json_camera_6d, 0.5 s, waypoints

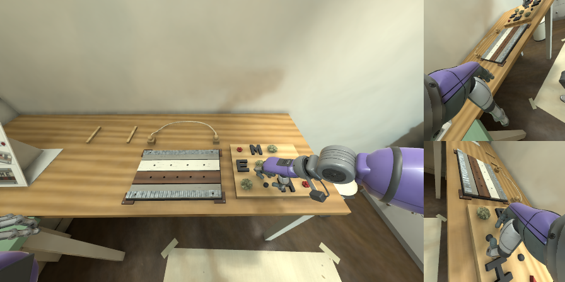R 200 148 510, 0 69 73, -77 -46 44, 17, tips 17 24 106, 17 69 108, 6 44 75, -10 40 66. L -458 248 305, 0 69 73, -50 63 -59, 96, tips 15 11 124, 21 -104 125, 4 -104 125, -12 -104 122. Base. Head 0 47. Camera 500, 0 -69 -73
{"right": {"position": [0.200, 0.148, 0.510], "rotation": [-0.638, 0.561, -0.528, -0.770, -0.463, 0.438], "gripper": 0.017, "thumb": [0.017, 0.024, 0.106], "index": [0.017, 0.069, 0.108], "middle": [0.006, 0.044, 0.075], "ring": [-0.010, 0.040, 0.066]}, "left": {"position": [-0.458, 0.248, 0.305], "rotation": [0.864, 0.366, -0.347, -0.504, 0.628, -0.593], "gripper": 0.096, "thumb": [0.015, 0.011, 0.124], "index": [0.021, -0.104, 0.125], "middle": [0.004, -0.104, 0.125], "ring": [-0.012, -0.104, 0.122]}, "base": [0.000, 0.000, 0.000], "head": [0.000, 0.816]}

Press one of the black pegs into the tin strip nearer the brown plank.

{"right": {"position": [0.203, 0.167, 0.533], "rotation": [-0.637, 0.561, -0.528, -0.771, -0.463, 0.438], "gripper": 0.017, "thumb": [0.017, 0.024, 0.106], "index": [0.017, 0.069, 0.108], "middle": [0.006, 0.044, 0.073], "ring": [-0.010, 0.041, 0.066]}, "left": {"position": [-0.458, 0.248, 0.305], "rotation": [0.864, 0.366, -0.347, -0.504, 0.628, -0.593], "gripper": 0.094, "thumb": [0.015, 0.009, 0.124], "index": [0.021, -0.101, 0.126], "middle": [0.004, -0.103, 0.125], "ring": [-0.013, -0.103, 0.122]}, "base": [0.000, 0.001, 0.000], "head": [0.000, 0.817]}
